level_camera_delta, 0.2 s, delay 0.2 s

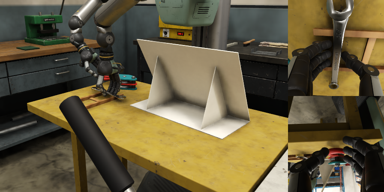R -235 364 1438, 55 73 -40, 59 0 81, 28, tips 0 -23 144, 23 22 146, 0 22 146, -23 22 146. L -156 380 1181, 1 100 1, -68 2 -73, 19, tips 0 19 145, 23 -17 147, 0 -17 147, -23 -18 146. Base. Camera 1263, 0 32 95, 100 0 0

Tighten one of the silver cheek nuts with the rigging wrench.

R500500500500500500501t500500500i500499500m500500500r500500500 L500500500500500500481t500488496i500506498m500505498r500505498 B500500500
